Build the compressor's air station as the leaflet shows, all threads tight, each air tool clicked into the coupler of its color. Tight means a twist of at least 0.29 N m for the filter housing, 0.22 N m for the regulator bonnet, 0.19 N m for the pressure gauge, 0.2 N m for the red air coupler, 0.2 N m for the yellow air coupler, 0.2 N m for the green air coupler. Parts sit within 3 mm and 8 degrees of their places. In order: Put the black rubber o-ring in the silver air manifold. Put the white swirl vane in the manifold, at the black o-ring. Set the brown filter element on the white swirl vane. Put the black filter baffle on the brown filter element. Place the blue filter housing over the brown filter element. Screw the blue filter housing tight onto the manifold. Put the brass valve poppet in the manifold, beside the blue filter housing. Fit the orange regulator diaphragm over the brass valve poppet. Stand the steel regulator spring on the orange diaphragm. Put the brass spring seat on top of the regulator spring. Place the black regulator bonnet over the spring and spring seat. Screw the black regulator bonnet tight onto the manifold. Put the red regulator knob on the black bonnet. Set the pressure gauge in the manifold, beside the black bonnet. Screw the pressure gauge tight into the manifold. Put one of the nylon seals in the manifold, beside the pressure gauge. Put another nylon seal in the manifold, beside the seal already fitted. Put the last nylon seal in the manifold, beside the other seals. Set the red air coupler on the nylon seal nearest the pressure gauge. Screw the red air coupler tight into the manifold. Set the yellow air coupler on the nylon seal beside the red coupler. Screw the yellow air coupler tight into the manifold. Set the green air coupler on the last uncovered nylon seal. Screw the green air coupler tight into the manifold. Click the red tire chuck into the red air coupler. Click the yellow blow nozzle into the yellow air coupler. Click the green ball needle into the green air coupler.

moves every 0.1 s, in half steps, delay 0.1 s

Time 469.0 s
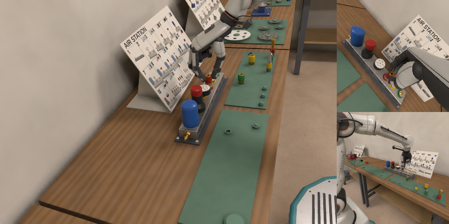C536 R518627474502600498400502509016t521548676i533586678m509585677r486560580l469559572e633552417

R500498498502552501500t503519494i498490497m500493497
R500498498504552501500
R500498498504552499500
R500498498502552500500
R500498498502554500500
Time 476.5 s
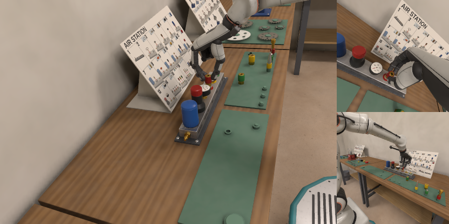C536 R518628474500600498411501545016t520548676i534585678m509585677r486561580l469559572e638550411

R500498498504552499500
R500498500501554498500
R500498500501556498500
R500498500501560498500i498491497m499494498
R500498500501572498500t504518495
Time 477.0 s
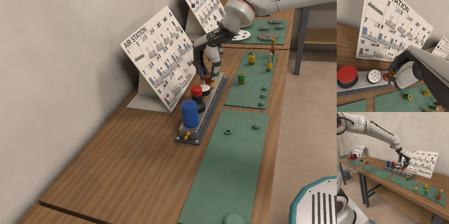C536 R518627474500600498445502583016t520548676i534585678m509585677r486561580l469559572e637550409

R498498500501582498500
R498498500501588498500
R498498500501590498500
R498498500501586496500
R499498502499578496500t503517495m500495498
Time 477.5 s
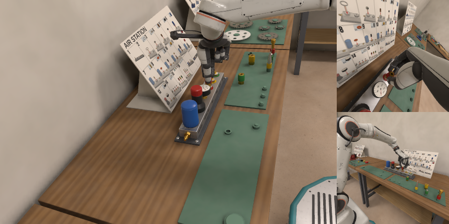C536 R518627474498600499521502598016t521548676i534585678m508585677r486561580l469559572e620555411

R500498502499574496500t503514495i498492497m500496498
R500498502499556496500t502506498i499497499m500498499
R500500502500526498500t501500500i500501500m500501500
R502498501500508498500t500499500
R502498501500504498500t500498500i500502500m500502500
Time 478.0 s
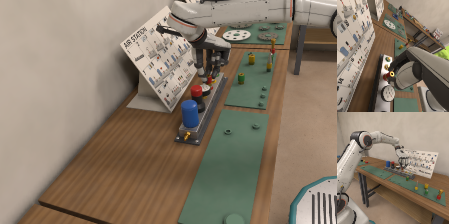C536 R518627475499600500563501577019t520546676i534586678m508586677r486561580l469559572e601566416

R502498501500480498500t500498500i500502500m500502500
R502498501500448500500t501497500i500504500m500504500
R504496499500428502500t501497500m500502500
R503498497499420502500
R503498497499416502500t500499500i500501500m500501500r500499502l500499502
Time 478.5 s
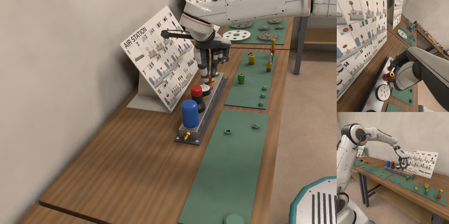C536 R518628475500600499529501596027t521542676i534590678m508590677r486561580l469559572e610560414

R504496499501410504500r500497508l501497507
R504496499501406504500m501501500r500498505l501498505
R504496499501412504500r500496506l502497505
R504496499499424504500r500497505l501498504
R504496499499436506500r500498505
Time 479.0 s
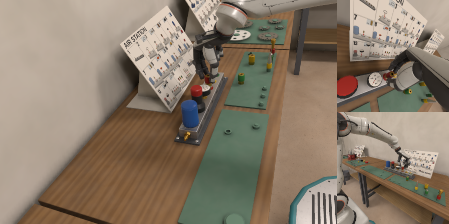C536 R518628474503600499449502586028t521541676i534591678m509591677r486557587l470555579e632551410

R504496501499442506500l500500503
R502496501499446504500r500501502
R502498501499448502500r500501502l500501502
R502498501499450502500r500501502
R502498501499448502500
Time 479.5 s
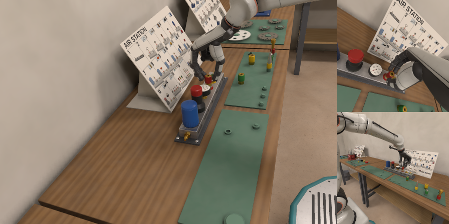C536 R518628474502600499413502549028t521541676i534591678m509591677r486557592l470555584e638550410

R502498501499446502500r500500501
R500498502499446502500
R500498502499444502500
R500498500497442503500
R502498500496438501500
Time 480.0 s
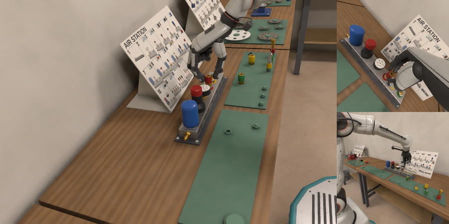C536 R518628474502600501400502499028t521541676i534591678m509591677r486557594l470555584e634551416

R502500500498430500500
R500500502498426500500
R500500502496422499500
R500500502496420499500
R500500500498424499500
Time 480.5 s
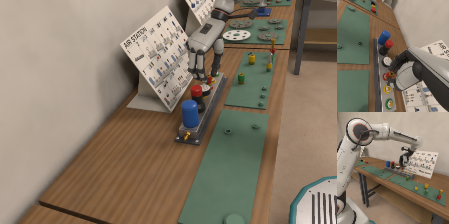C536 R519627474500600502423501436028t521541676i534591678m509591677r486557594l470555584e621559430

R500500498497432497500
R501500498497440497500
R502500500497442497500t500501500i500498500
R500500498499460496500t500504500i500495500m500496500
R499502496499484496500i500495500
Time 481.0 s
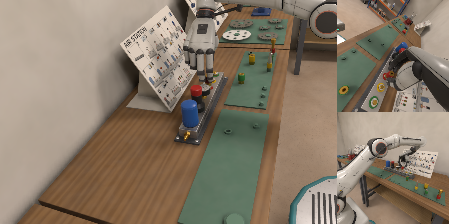C536 R519627474499600501473501404027t521542676i534590678m509591677r486557594l470555584e604575442

R501500496499494496500t500504501i500495500m500496501
Rt500503501i500499500m500496501
R502500500500498498500t500501500i500498500m500499500
Rt501511496i499494498m500496497r500500498l501500498
R502500500500516500500t502516494i498491497m499494496r500500496l501501496
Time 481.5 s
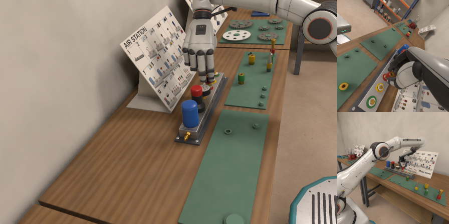C536 R519627474500600501478501402019t521545677i534586678m509586678r486557594l470555584e600579444

R502498500500542500500t501512496i499494498m499495498r500500496
R502498500500556500500t502514496i498493498m500494498r500500496l501501496
R502496500500560502500t502518494i498491497m500492497r500500496l501501497
R503496497501568504500t503521493i498489496m500491496r500501496l501501497
R503496497501576504500r500501496l500501497
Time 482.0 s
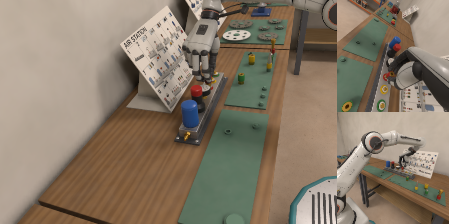C536 R519628474503600500439502421016t521547676i534584678m509585677r486557587l470557578e610568438

R501496498503580503500t503520494i498490497r500501496l500500497
R501496498503580503500r499501496l500501497
R503496497503578503500
R503496497503570503500r499501497l500501498
R501496498505562503500
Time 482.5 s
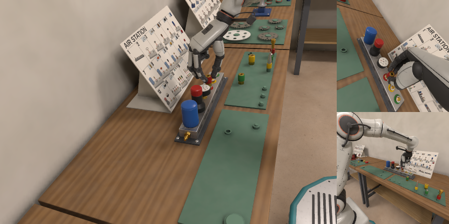C536 R518628474502600498402502482016t521548676i534584678m509585677r486558582l470559574e627554423

R501496498505556503500t503519494i498491497m499492497r500502498l500501499
R502498500504554501500
R502498500502554501500
R502498500502552501500t503518494m500493497r500501499
R502498500502550500500
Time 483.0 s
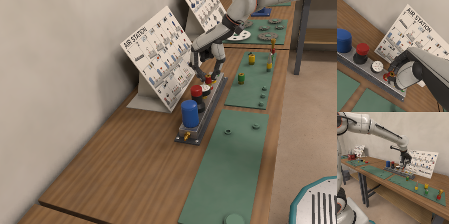C536 R518628474501600498406501534016t521548676i534584678m508585677r486560580l469560572e637550413

R501498498502552500500
R502498500502552500500
R502498500501552498500
R502498500501554498500
R500498500501560498500
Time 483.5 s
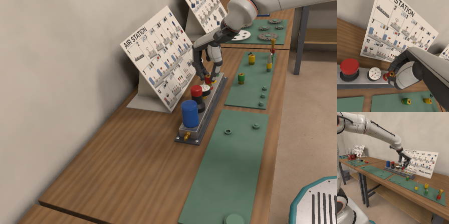C536 R518628474500600498434502575016t521548676i534585678m508585677r486561579l469560572e638550409

R500498500501570498500
R500498500501580498500
R500498500501586498500
R500498500501584496500
R500498502499586496500
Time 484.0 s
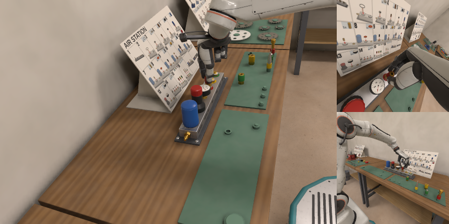C536 R518628474498600499500501600016t521548676i534585678m508585677r486561579l469560572e626553410

R500498502499580496500
R502498501497576497500
R502498501498560499500t501510497i499494498m500496498
R502498501498536499500t500501500i500499500m500499500
Rt500499500i500501500m500501500
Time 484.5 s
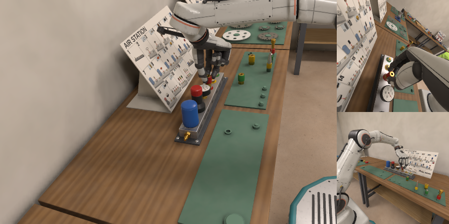C536 R518628475498600500562501579016t521547676i534585678m508585677r486561579l469560572e603564415

R502498501498504499500t500499500i500502500m500502500
Rt501499500i500503500m500502500
R502500500500502498500t501498500i500503500m500503500
hold
Rt500498500
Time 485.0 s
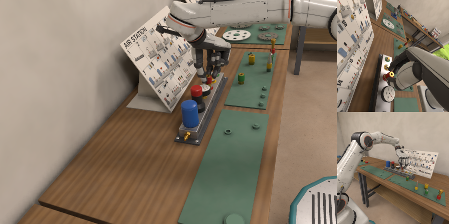C536 R518628475499600500565501576023t521544676i534588678m508588677r486561579l469560572e600567417

Rt500499500i500503500m500501500r500500504l501497503
R502498500498486500500m500502500r500498505l500498504
R502498500498456500500t500499500m500502501r500497510l501497508
R504496499500432502500l500499505
R504496499500422502500r500500505
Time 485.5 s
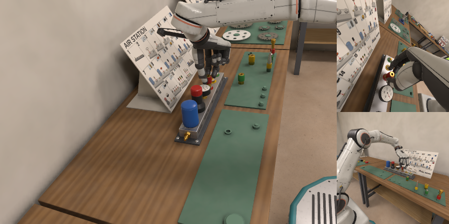C536 R518628475500600498547501588028t521542676i534592678m508591678r486558587l469556579e604563415

R504496499500416502500r500500503l500500502
R504498499501410504500r500500503l501500502
R503496497501408504500l501500502
R504496499499410504500r500500502l501500502
R504496499499422504500l500500502
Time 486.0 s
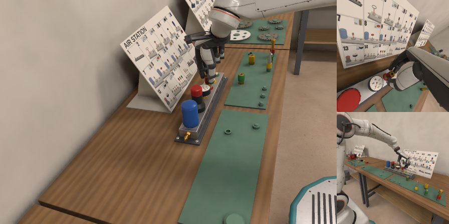C536 R518628474502600498467502594028t521542676i534592678m508591678r486558593l470556582e628552410

R504496501499434506500
R502496500499442506500l500499501
R502496501499446504500
R502496501500448502500
R502498501500448502500
